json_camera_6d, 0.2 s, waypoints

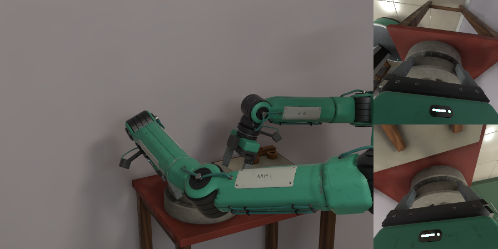R 137 145 1851, -31 92 25, 33 35 -88, 110. L -45 174 1793, 38 81 45, -33 -34 88, 110. Camera 921, -3 -93 -38
{"right": {"position": [0.137, 0.145, 1.851], "rotation": [0.894, 0.189, 0.407, 0.326, 0.350, -0.878], "gripper": 0.110}, "left": {"position": [-0.045, 0.174, 1.793], "rotation": [-0.865, 0.482, -0.143, -0.334, -0.338, 0.880], "gripper": 0.110}}

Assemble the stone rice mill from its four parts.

{"right": {"position": [0.123, 0.147, 1.843], "rotation": [0.867, 0.253, 0.429, 0.332, 0.348, -0.877], "gripper": 0.110}, "left": {"position": [-0.025, 0.171, 1.804], "rotation": [-0.843, 0.527, -0.110, -0.333, -0.350, 0.876], "gripper": 0.110}}
